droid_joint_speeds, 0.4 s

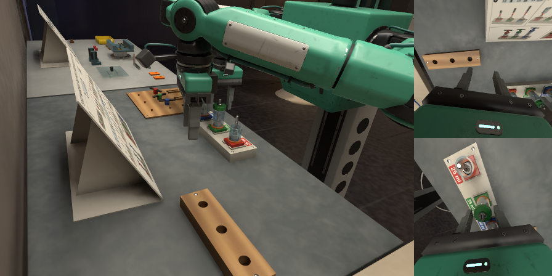R joints 95 30 -94 123 -87 86 -165, 428 -60 109, -1 0 -100, 98 -20 -1, 50. L joints 94 35 -83 88 -87 99 -141, 646 179 185, 0 0 -100, -26 -96 0, 49. Torso joints 580. Base. Camera 888 659 453, -45 -76 -48, -88 47 7

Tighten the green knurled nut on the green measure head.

[0.00, 0.00, 0.00, 0.01, -0.01, 0.00, 0.01, 0.90, 0.00, 0.00, 0.00, 0.00, 0.00, 0.00, 0.00, 0.55, 0.000, 0.000, 0.000, 0.000]
